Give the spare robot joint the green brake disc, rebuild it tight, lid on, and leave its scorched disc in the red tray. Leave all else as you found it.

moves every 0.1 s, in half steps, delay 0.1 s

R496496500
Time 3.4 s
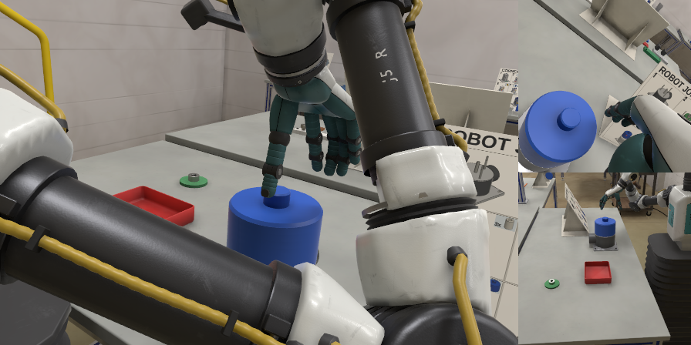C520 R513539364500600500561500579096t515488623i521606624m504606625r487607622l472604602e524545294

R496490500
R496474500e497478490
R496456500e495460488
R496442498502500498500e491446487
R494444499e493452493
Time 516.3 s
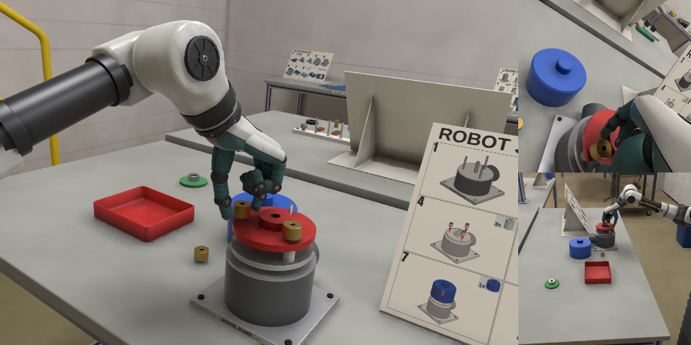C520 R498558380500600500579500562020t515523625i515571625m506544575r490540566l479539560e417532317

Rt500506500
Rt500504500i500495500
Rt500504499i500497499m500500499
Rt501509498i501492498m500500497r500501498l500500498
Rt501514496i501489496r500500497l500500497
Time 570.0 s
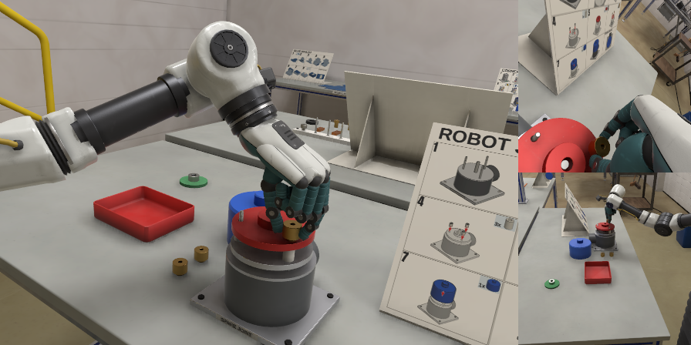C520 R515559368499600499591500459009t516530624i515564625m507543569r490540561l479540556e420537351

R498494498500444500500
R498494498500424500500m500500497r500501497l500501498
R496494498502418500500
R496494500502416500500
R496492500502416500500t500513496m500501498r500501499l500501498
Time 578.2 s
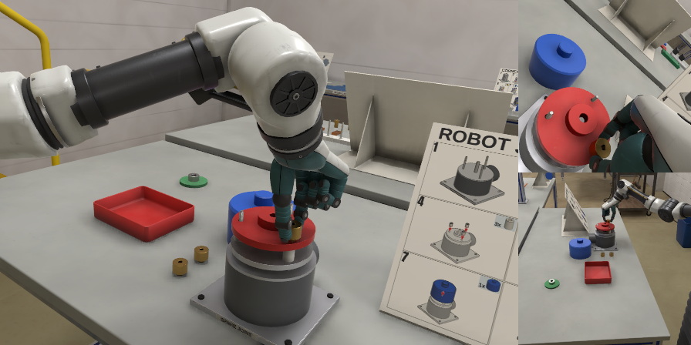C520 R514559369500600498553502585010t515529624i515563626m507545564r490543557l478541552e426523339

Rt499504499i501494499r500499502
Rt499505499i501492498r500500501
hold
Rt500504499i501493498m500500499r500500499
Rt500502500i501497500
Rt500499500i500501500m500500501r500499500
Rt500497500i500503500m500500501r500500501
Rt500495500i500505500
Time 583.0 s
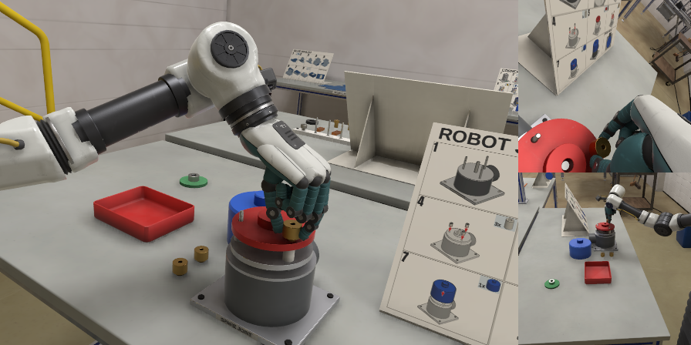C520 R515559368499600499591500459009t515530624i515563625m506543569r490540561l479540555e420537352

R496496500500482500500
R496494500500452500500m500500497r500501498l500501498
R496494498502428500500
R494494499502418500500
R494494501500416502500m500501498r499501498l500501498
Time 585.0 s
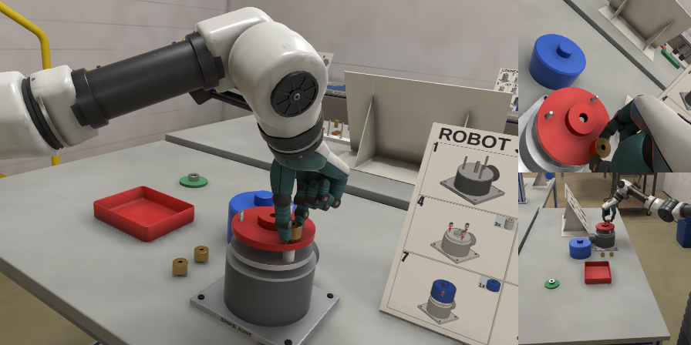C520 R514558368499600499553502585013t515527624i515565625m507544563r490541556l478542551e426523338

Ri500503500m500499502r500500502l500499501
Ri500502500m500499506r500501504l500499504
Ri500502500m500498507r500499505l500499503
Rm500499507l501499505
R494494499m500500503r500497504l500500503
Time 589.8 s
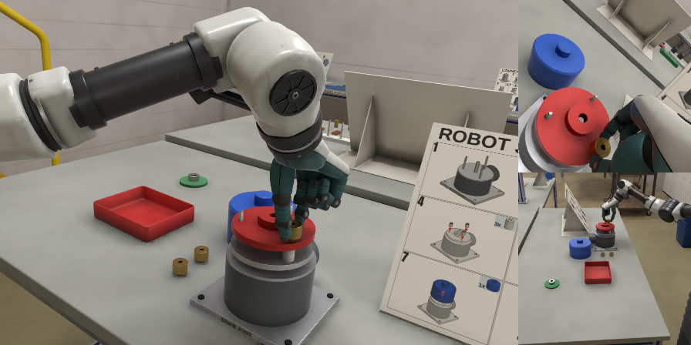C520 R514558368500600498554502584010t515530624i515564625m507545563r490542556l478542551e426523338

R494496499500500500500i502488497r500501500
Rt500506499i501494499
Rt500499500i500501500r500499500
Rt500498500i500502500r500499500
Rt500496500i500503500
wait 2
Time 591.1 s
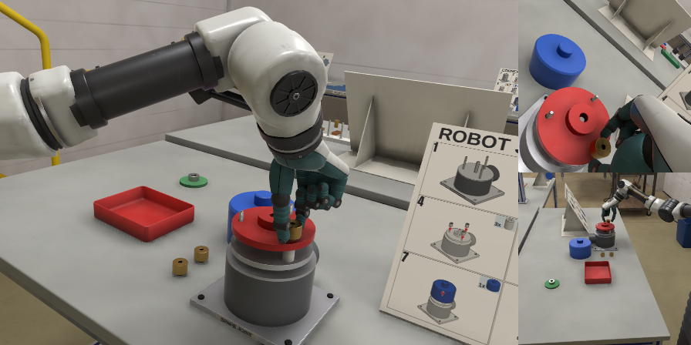C520 R514558368499600498553502585017t515524624i515570625m506543571r490540562l478540556e426523338

R494494499500566498500m500500502r500500502l500500502
R494494501500576498500
R496494500500582498500
R496498502502584498500r500500501
R496498502502582498500
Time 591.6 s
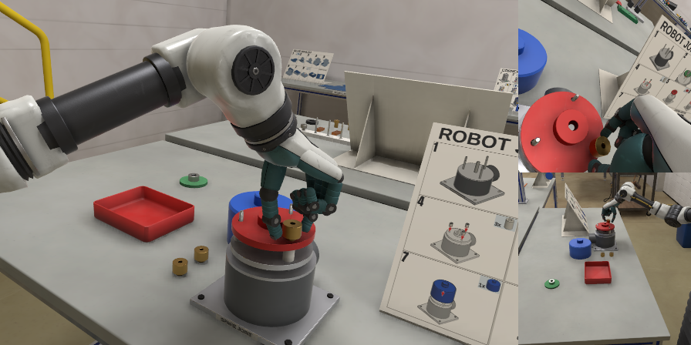C520 R514558368499600498589502546018t515524624i515570625m506543574r490540565l479539559e421532330

R496498500500584500500
R496496500500584500500
R496496500500584500500
R496498502498570500500
R496496502498542500500
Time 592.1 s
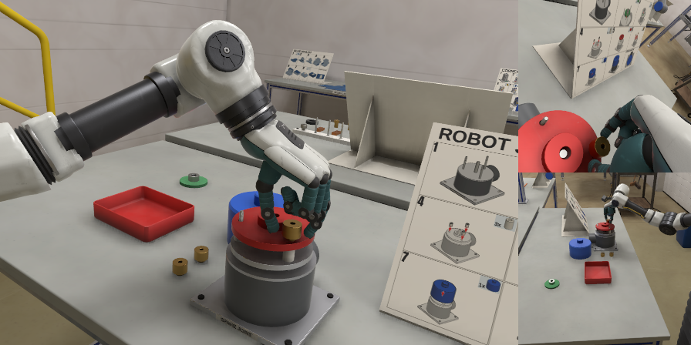C520 R515558368500600500597500477018t515524624i515570625m506543574r490540566l479539559e420538344

hold
hold
hold
hold
hold
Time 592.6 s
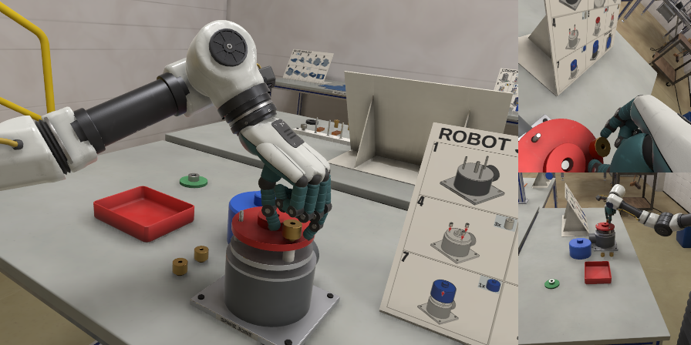C520 R515558368500600499591500459018t515524624i515570625m506543574r490540566l479539559e420537351

Rt500504500i500496500
hold
Ri500496500
Rt500503500i500496500
Rt500499500i500499500
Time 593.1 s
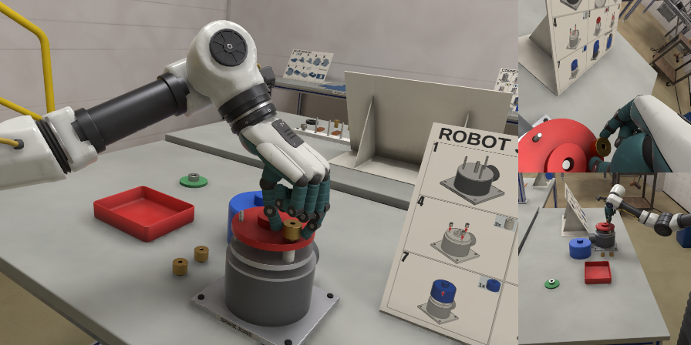C520 R515558368500600499591500459012t515528624i515567625m506543574r490540566l479539559e420537351

Rt500503500i500495499m500500499r500500499
Rt500508498i501490497m500500497r500500497l500500498
Rt501513497i502486496l501500497
Rm500500497r500500497
Rt501512497i502486496m500500497r500500497l501501497
Rm500500497r500500497
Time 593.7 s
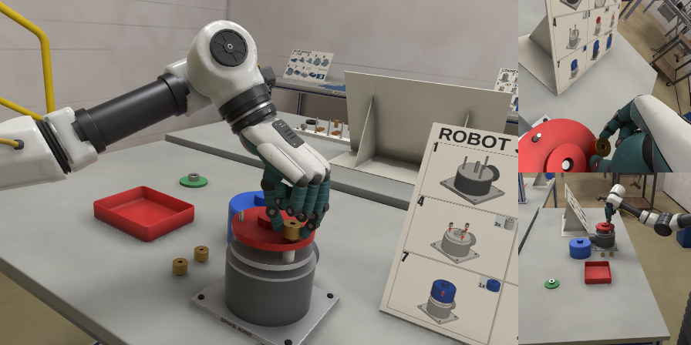C520 R515558368499600499591500459009t515530624i515565625m506543571r490540563l479539557e420537351

Rm500500497r500500497l500500498
R496496500500488500500m500500497r500500497l500500498
R496496498500460500500
R496496498500432500500m500500497r500501498l500501498
R496494498500418500500
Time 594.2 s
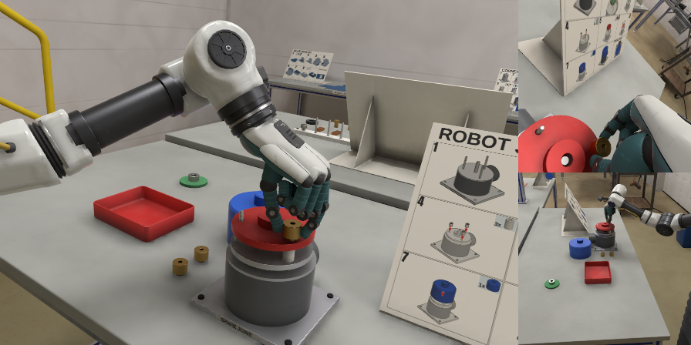C520 R515558368500600499597500475009t515530624i515565625m506543566r491540558l479540553e420538348

R496496498500416502500
R496496498502418502500m500501498r499501499l500501499
R496496498502418502500
R496496498502416500500
R496494498502418500500m500501499r500501499l500501499
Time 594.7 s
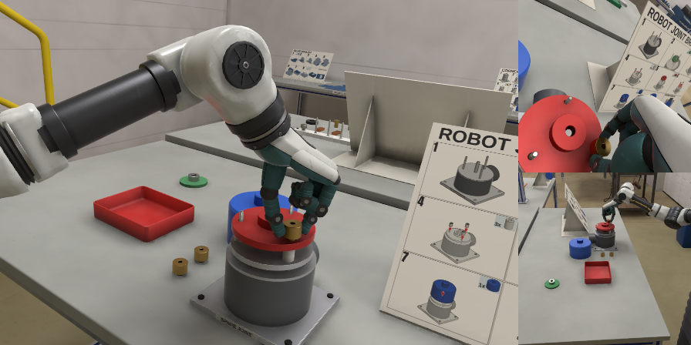C520 R514558368499600498590502544009t516530624i515565625m506544563r490541557l479541552e421533331

R496496496502422500500
R496496496500430502500
R494496499500454500500
hold
R494496497500496500500
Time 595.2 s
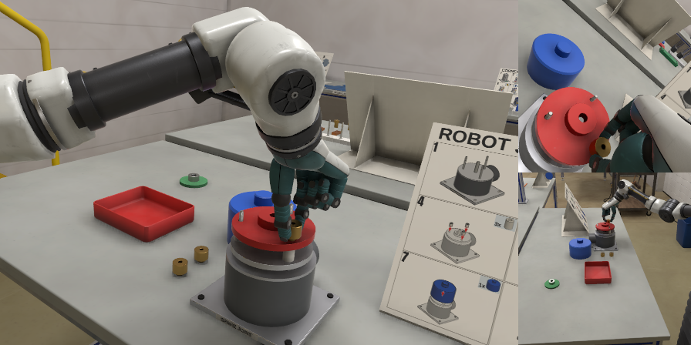C520 R514558368500600498554501584010t516530624i515565625m506545562r490542556l478542551e425524337

hold
R494496499
hold
Rt500506498i501493498
Rt501500500i500500501
Rt500498500i500502500
Rt500496500i500504500
Rt500496500
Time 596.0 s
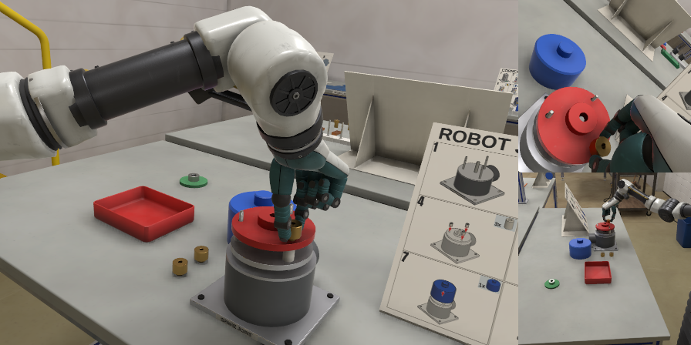C520 R514558368499600498553502585012t516529624i515567626m506545562r490542556l478542551e426523338

hold
Rt500498500m500499503r500499502l500499502
Rt499498500m500498507r500499504l500499503
Rm500499508l501498506
R492494501m500499507r500499506l500499503
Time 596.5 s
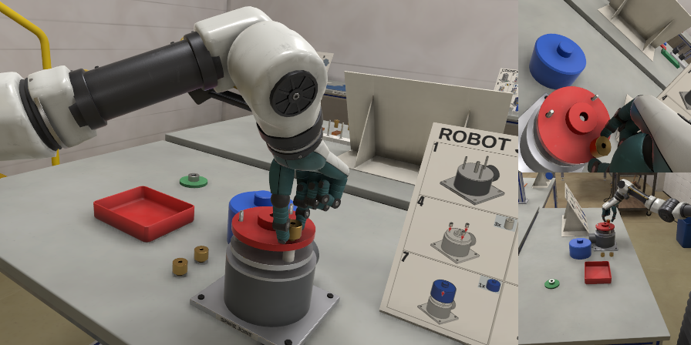C520 R514558368499600498553502585017t516525624i515570625m506544565r490541558l478541552e426523338

R492494499500516500500m500500502
R494496499500544500500m500500502r500500504l500500502
R494496499500566498500m500500502r500500502
R494496501500576498500r500500502
R496496500500582498500m500500502l500500502
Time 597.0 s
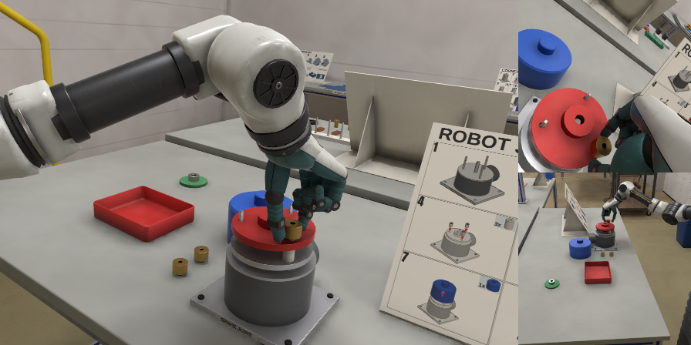C520 R514558368499600498573502569018t515524624i515570625m507543572r490540565l478540557e423529331

R496498504502584498500m500501502
R496498504502584498500
R496496502500582500500l501499501
R496496500500584500500
R496496500498584500500
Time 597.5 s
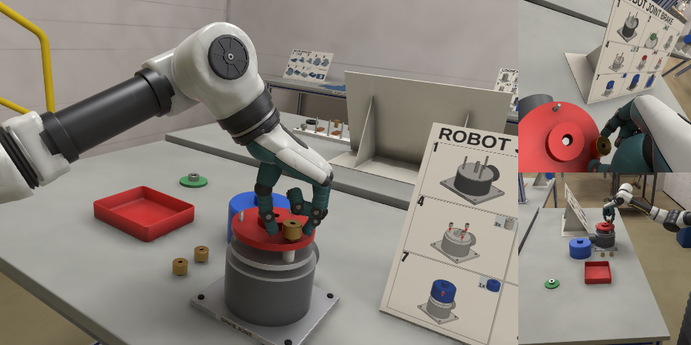C520 R514558368500600500600500505018t515524624i515570625m507544574r490540566l478540559e420537336

R496498500498572500500
R496496500498542500500
hold
hold
hold
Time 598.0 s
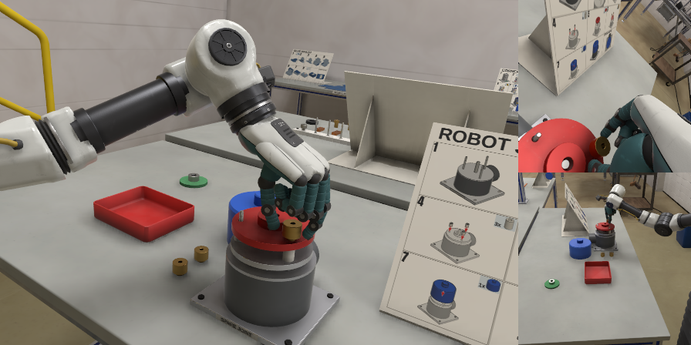C520 R515558368500600499591500459018t515524624i515570625m507544574r490540566l479539560e420537351

Rt500503500i500496500
Rt500504500i500495500
Ri500495500
R496496500t500503501i500499500
Rt500503501
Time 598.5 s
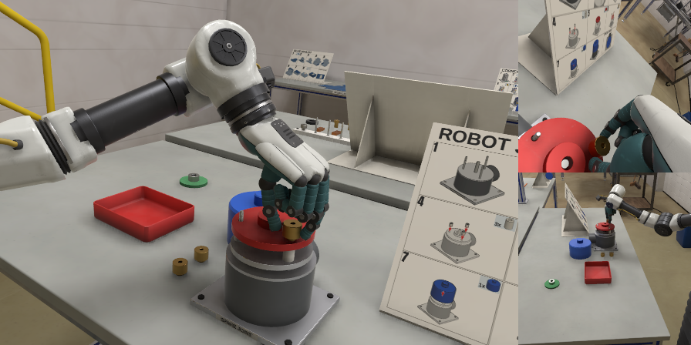C520 R515558368499600499591500459013t515527624i515567626m507544574r490540566l479539560e420537351

Rt500502499i501494498m500500499l500500499
Rt500506497i501489497m500500497r500500498l500500498
Rt501507497i502488497r500500497l500500497
Rt501508498i502488497m500500497
Rt501509498i502487497m500500497r500500497l501500497
Rt501510497i502486496m500500497r500500497
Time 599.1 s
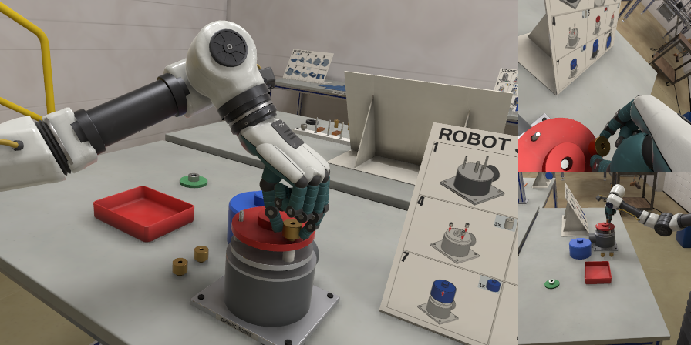C520 R515558368499600499591500459010t515530623i515565625m507544571r490540563l479539557e420537351

Rm500500497l501501498
R494494501500498500500m500500497r500500497l500500498
R496496500500474500500m500500497l500500498
R496496502502444500500m500500497r500501497l500500498
R496494500502424500500
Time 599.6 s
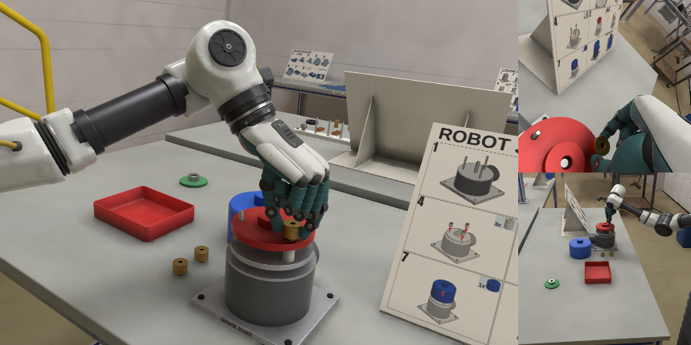C520 R515558368499600499593500464009t515531623i515565625m507544567r491540559l479540554e420538349

R494494501502416502500m500500497l500501499
R494496503500416502500m500501498r499501499l500501499
R494496503500416502500
R494496503502416502500
R494494499502416502500r500501499l500501499
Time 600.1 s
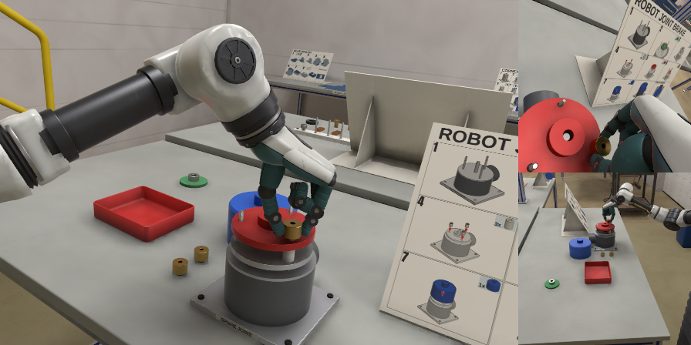C520 R514559368499600498595501531009t515531623i515565625m507545563r490541557l479541552e420535331

R494494499502418500500
R496494498502424500500
R494494501502442500500
hold
R492496501500490500500t500507499i502489497r500501499
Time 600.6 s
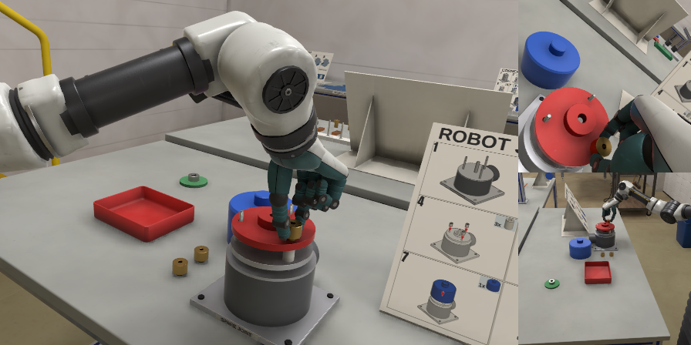C520 R514558368500600499557501582009t516531623i515564625m507545563r490542556l478542551e425525336

Rt500509498i502488496
Ri502487496
Rt500507498i501491497
Rt500502500i500497500
Rt500499500i500502500
Rt500496500i500503500
R494496499i500503500
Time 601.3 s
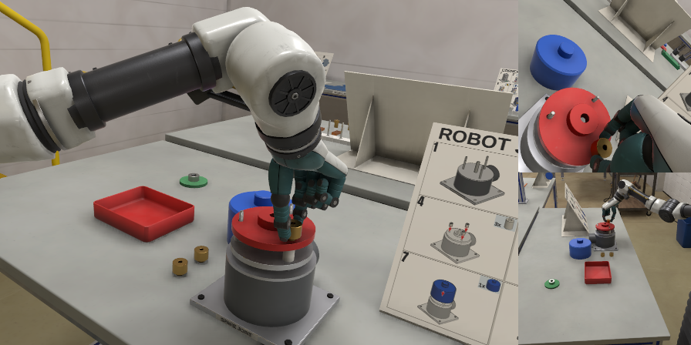C520 R514558369500600499553501585011t515530624i515565625m507545563r490543555l478542551e425524337

hold
Rt500498500i500502500m500499503r500499502l500499502
Rt500498501i500502500m500499507r500498506l500499503
Rm500498507r500499505l501497504
Rm499500506r500499503l501499505
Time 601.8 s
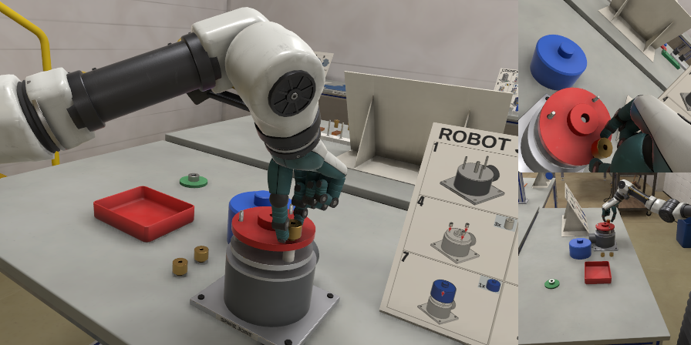C520 R514558369500600499553501585016t515525624i515569625m507544566r490542558l478541552e425524337

R496496498500508500500t500499500m499500505r500498503
R496496498500532500500m500500502r500498504l500500503
R496494498500558500500m500500502r500499503
R494494501500574498500r500500502l500500502
R494494501500582498500
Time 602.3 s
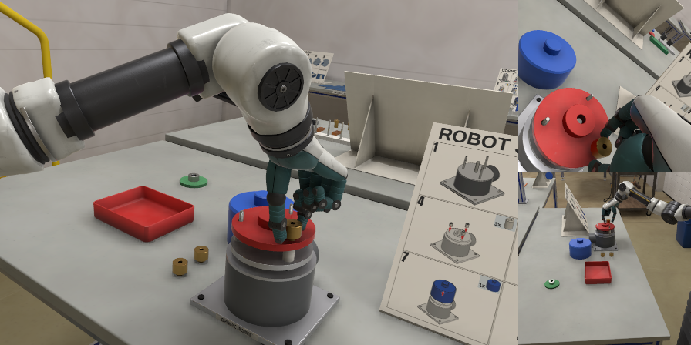C520 R514558368499600498569502573018t514524624i515570625m506543573r490539564l479539558e423528332

R496496500500584498500r500501501l500500501
R496496502502584498500r500501501
R496496502500584498500
R496498502500582500500
R496496502500582500500
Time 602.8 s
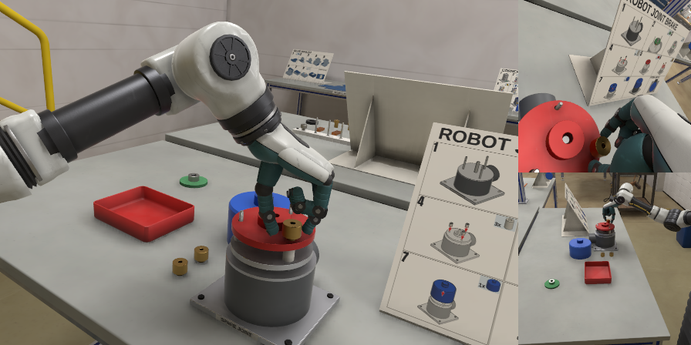C520 R514558368500600499599500510018t514524624i515570625m506543573r490540566l478539559e420537334

R496498500500580500500
R494496501498554500500
R494496501498526500500
hold
hold
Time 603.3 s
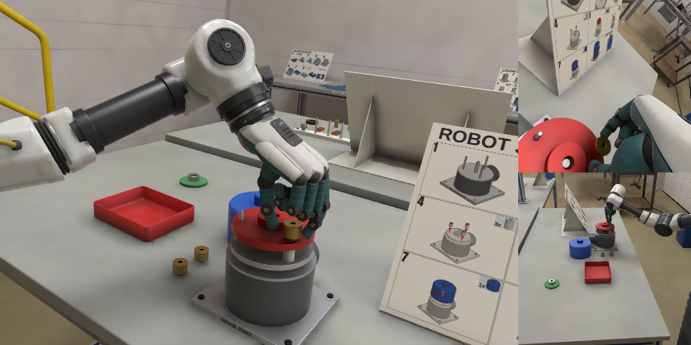C520 R514558368500600499591500459018t514524624i515570625m506543573r490540566l478539559e420538351

hold
Rt501505500i500495500
hold
Ri500495500
Rt500500499i500498500
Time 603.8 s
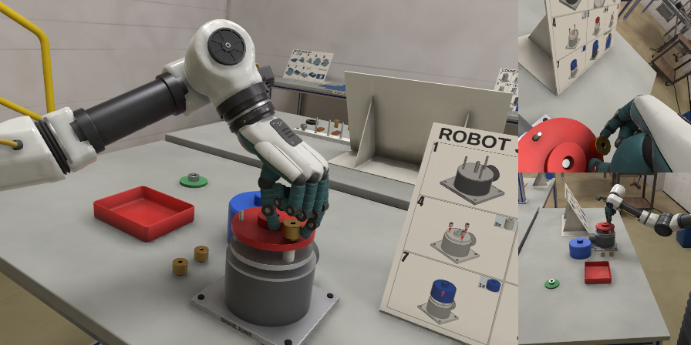C520 R514558368500600499591500459013t515527624i515567626m506543573r490540566l478539559e420538351

Rt500503499i501494498r500500499
Rt501508498i502489497m500500497r500500497l501500497
Rt501512497i502486496
Rm500500497r500500497
Rt501510497i502486496m500500497r500500497l500500498
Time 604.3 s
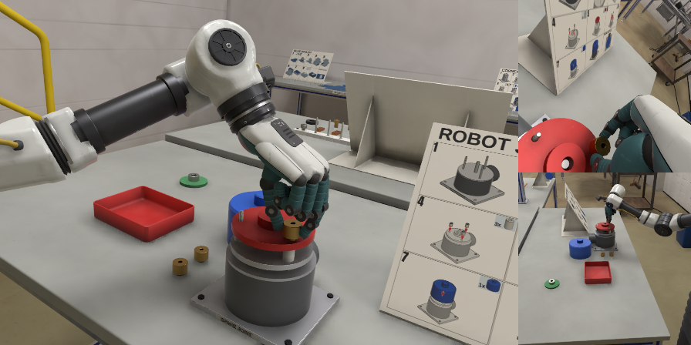C520 R514558368500600499591500459008t516532623i516565625m506543571r490540563l479539557e420538351

Rm500500497l500500498
Rm500500497r500500497l500501498
Rm500500497r500500497l501501498
R496496500500484500500
R496496500500454502500m500500497r500501498l500501498
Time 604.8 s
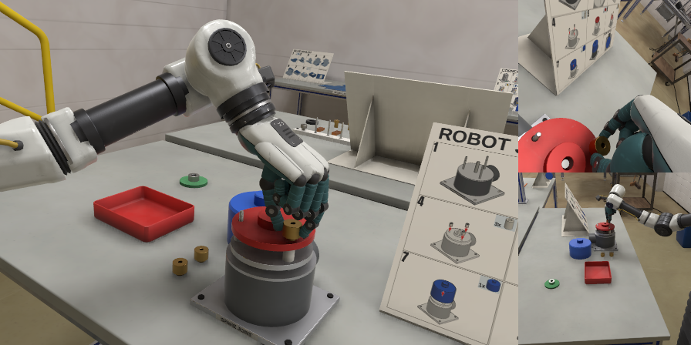C520 R514558368500600499591500459007t516532623i516565625m506543567r491540559l479540554e420538351

R496496500500430502500
R496496500502420500500
R496496500502418500500m500501498r499501499l500501499
R496496502502416502500
R496496502502414502500
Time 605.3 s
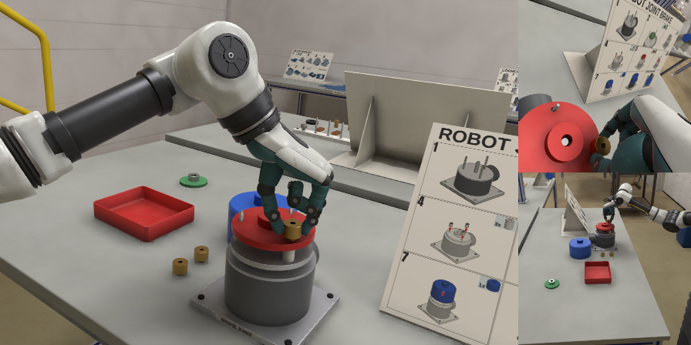C520 R514558368500600498598501519008t516532623i516565625m506544563r490541557l479542552e420537335

R494496503502416502500m500501500r500501499l500500499
R494496503502418500500
R496496502502420500500
R494496503502432500500
R492496503500458502500
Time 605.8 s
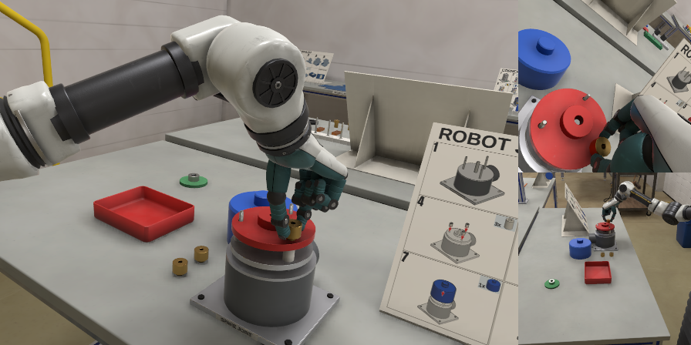C520 R514558368500600499563501577009t515531623i516564625m506545563r490542556l478542551e423528332

R492496503500484500500
hold
R492496501500500500500t502512497i501489497r500501500
hold
hold
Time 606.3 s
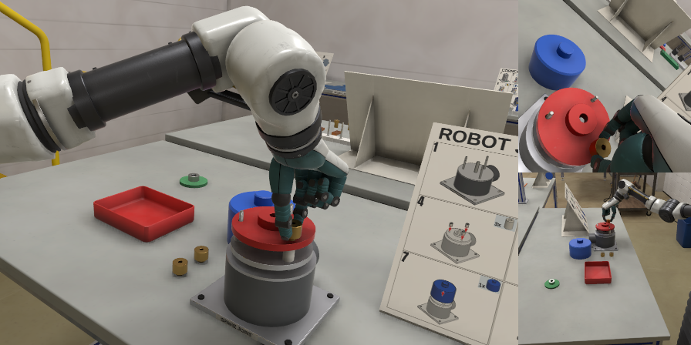C520 R514558368500600499553501585009t515531623i515564625m506545563r490543556l478542551e425524337

Rt503511497i502490497
Rt501505499i501495499
Rt500499500i500501500
Rt500497500i500503500
Rt500496500i500504500
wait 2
